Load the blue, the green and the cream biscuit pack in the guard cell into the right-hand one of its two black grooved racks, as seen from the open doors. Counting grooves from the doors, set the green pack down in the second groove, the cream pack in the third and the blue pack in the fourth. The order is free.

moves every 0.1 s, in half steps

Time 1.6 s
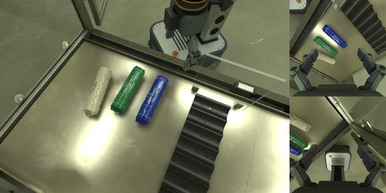C565 R431599409500600500466500594106e487513461 L522591321500600500534500406106e598512342

R504496504 L503496503
L503502503500506500500
L500508503499514501500
R503496505 L497518503496526502500
L496526504495536503486
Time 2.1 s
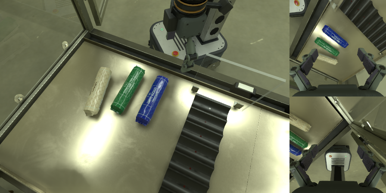C565 R431599409500600500466500594106e487513461 L522593321499600499525499403105e598515343

L495532506495542503500
L493536507495546503500
L492538506492548503500
L492538506492548503500
L493536505492548503500
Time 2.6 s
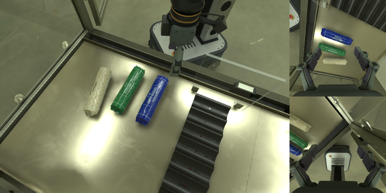C565 R431599409500600500466500594106e486512461 L520601322497600496492495400092e598525349

L493536505493548502500
L493536505492548501500
L492538506492548501500
L492538506490548502500
L492536506490548502500
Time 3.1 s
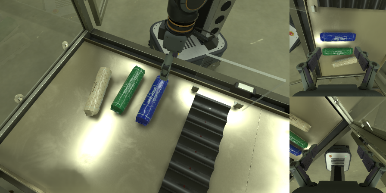C565 R431599409500600500466500594106e486512461 L518610323494599492459490409092e596534355

L493536505490548499500
L493536505490548499500
L493538505490548499500
L495538506490548499500
L492538506490548499500
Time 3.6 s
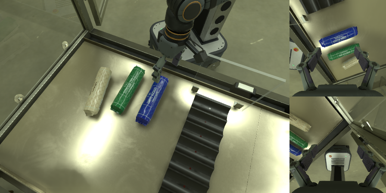C565 R431599409500600500466500594106e486512461 L517618323491599488431485430092e595540361

L492538506489548498500
L492538506489548498500
L492538506489546498500
L492538506489546498500
L493538505489546498500
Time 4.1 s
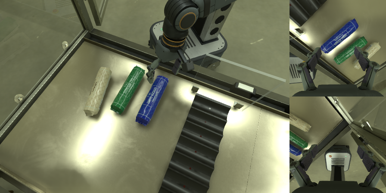C565 R431599409500600500466500594106e486512461 L515626324488598484411483458092e592545367

L493536505487548497500
L493536505487548497500
L492538506487546497500
L492538506487546497500
L492538506486546495500
